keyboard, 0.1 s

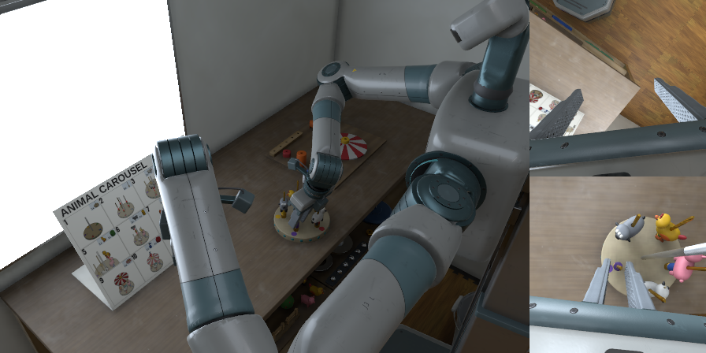R 88 993 1006, -23 94 25, 73 0 68, 27. L -117 664 526, 0 100 0, 6 0 -100, 128. Base. Camera 1818, 0 63 77, 100 1 0

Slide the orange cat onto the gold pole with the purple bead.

R> r23
